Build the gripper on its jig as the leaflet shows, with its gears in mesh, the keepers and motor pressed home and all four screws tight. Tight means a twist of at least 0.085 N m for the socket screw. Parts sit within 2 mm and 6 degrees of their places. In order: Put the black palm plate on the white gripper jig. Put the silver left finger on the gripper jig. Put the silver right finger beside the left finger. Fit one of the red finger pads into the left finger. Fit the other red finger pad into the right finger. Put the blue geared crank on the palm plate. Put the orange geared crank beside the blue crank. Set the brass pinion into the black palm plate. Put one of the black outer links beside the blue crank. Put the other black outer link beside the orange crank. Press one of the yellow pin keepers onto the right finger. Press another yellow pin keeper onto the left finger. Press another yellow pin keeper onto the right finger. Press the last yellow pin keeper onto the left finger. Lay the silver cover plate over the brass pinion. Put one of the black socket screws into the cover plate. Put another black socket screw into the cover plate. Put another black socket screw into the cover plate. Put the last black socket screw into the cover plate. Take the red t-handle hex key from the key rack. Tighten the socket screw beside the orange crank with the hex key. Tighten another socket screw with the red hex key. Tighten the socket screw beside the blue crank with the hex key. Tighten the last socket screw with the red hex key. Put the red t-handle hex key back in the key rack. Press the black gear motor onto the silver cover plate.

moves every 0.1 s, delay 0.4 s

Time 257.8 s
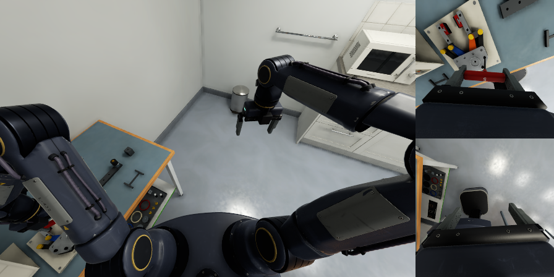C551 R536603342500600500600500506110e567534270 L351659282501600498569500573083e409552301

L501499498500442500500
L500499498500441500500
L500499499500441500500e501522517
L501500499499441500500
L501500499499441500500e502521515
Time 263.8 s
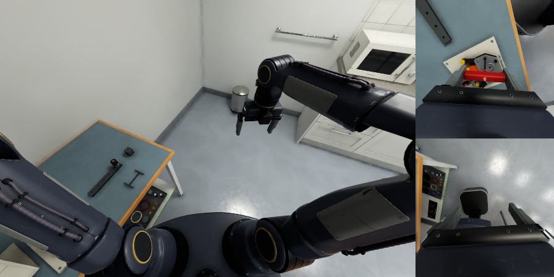C551 R536603342500600500600500506110e567534271 L351661282499600501553501415083e402543281

L501497499500490500500
L501488499500490500500
L501478498500490500500
L500475496500478500500
L500479494500463500500e514496504
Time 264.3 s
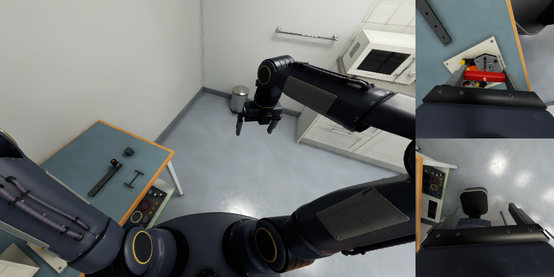C551 R536603342500600500600500506110e567534271 L351661282499600500558501419083e403543282

L500487493500454500500e511502515
L500495493501449500500e506507522
L500499492501445500500e503510526
L500499492501446500500e502512526
L500499491501445500500e502514527
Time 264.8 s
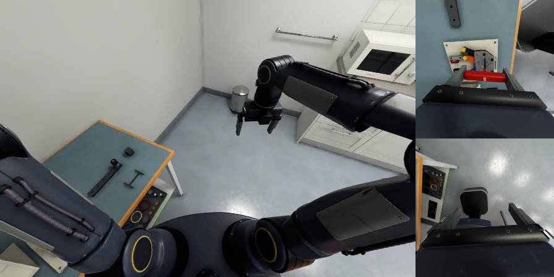C551 R536603342500600500600500506110e567534271 L351651280499600500591501458083e410540282

L500499492500446499500
L500499492500445499500
L500499492501446500500e499518524
L500499491501446500500e498520524
L500499492501446500500e497521523
